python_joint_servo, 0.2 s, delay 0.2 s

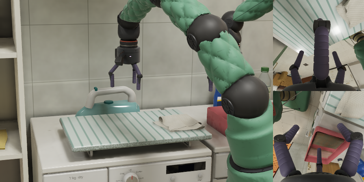R joints -31 17 22 99 -21 54 83, 429 20 211, 1 1 -100, 61 79 1, 102. L joints 9 28 11 73 -22 66 -8, 599 328 213, 1 0 -100, -14 -99 0, 102. Torso joints 246. Camera -949 758 592, 93 -28 -24, -28 -96 1
right.servo_j([-0.541, 0.291, 0.378, 1.731, -0.364, 0.947, 1.442])
right.gripper.move(0.102)
left.servo_j([0.149, 0.493, 0.188, 1.271, -0.379, 1.153, -0.143])
left.gripper.move(0.102)
torso.move(0.246)

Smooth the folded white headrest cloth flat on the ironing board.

right.servo_j([-0.541, 0.293, 0.378, 1.730, -0.366, 0.952, 1.445])
left.servo_j([0.150, 0.495, 0.187, 1.269, -0.380, 1.157, -0.142])
